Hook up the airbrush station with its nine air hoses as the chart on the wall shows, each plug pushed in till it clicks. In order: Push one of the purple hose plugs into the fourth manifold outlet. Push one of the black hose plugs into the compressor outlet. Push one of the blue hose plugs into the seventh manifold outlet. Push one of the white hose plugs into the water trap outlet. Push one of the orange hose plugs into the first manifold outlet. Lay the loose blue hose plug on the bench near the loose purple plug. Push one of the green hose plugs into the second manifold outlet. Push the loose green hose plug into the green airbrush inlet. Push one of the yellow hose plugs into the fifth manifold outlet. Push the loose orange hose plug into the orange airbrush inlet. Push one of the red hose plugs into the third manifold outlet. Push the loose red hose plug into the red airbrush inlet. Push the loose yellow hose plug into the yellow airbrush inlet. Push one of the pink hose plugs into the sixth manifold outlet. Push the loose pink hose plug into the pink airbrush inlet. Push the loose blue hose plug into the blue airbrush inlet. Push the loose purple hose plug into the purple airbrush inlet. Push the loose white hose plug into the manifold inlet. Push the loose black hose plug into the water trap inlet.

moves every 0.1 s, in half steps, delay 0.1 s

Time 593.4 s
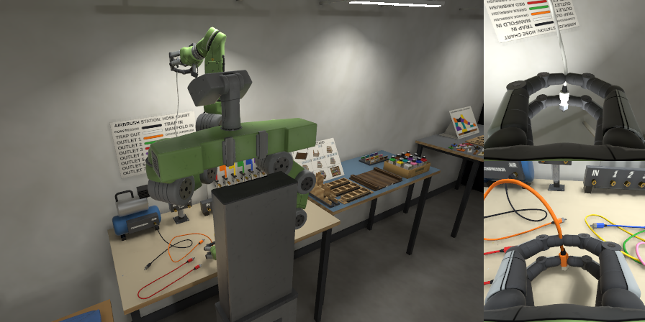C523 R459733531454542578585494553000t519494630i518504629m482511629r482487630e551678512 L430526565428540557430466437000t519508631i518494631m482489629r482511629e469577514

hold
hold
hold
hold
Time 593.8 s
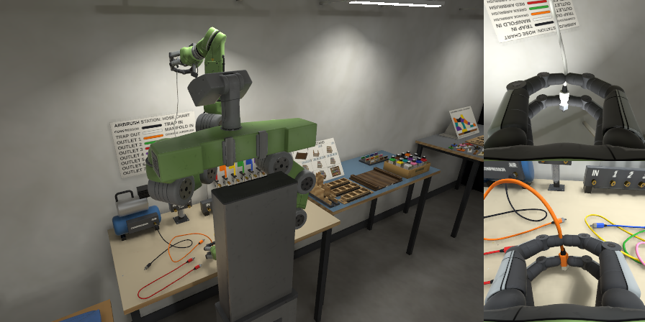C523 R459733531454542578585494553000t519494630i518504629m482511629r482487630e551678512 L430526565428540557430466437000t519508631i518494631m482489629r482511629e469577514

hold
hold
hold
Lt499481485
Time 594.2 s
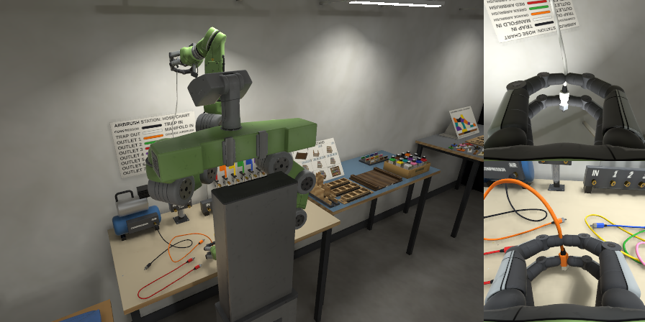C523 R459733530454542578585494553000t519494630i518504629m482511629r482487630e551678512 L430526565428540557430466437000t519508631i518494631m482489629r482511629e469577514

hold
hold
hold
hold
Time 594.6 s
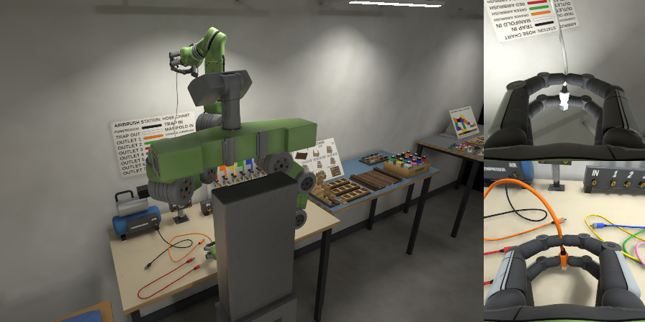C523 R459733531454542578585494553000t519494630i518504629m482511629r482487630e551678512 L431526565428540557430466437000t518508631i518494631m482489629r482511629e469577514

hold
hold
hold
hold
